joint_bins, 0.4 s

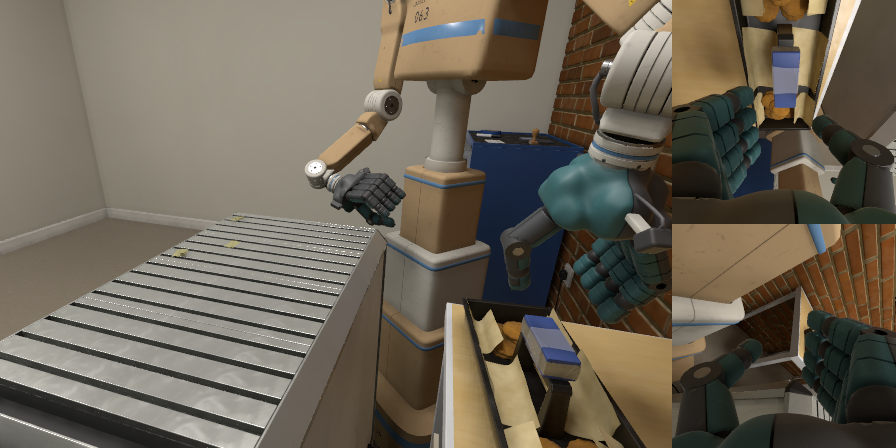R joints 6 -2 50 60 -100 -103, 222 17 11, -45 85 -28, 29 44 85, 56, tips 0 -43 180, 43 39 183, 14 39 183, -14 39 183, -43 39 183. L joints 6 51 65 -119 93 -56, 348 577 94, -15 -22 -96, 79 -62 2, 73, tips 0 52 180, 43 -47 184, 14 -47 184, -14 -47 184, -43 -47 184. Torso joints 744. Camera 831 811 326, -45 -82 -34, -88 48 2

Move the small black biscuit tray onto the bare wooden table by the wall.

128 128 128 128 128 128 92 128 128 128 128 128 128 128 128 128 128 128 128 128 128 128 121 142 149 143 136 141 121 128 128 128 128 128 128 128 128 128 128 128 128 128 128 128 128
